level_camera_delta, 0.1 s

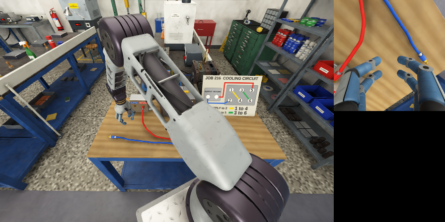R -264 630 554, 0 100 0, -71 0 -70, 35, tips 18 -25 147, 18 26 147, -18 26 147, -18 -26 146. Base. Head -25 45. Camera 1547, 0 71 71, 100 0 0

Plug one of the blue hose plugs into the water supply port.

R473510468500469500501t500500500i500500500m500500500r500499500 B500500500 E499500
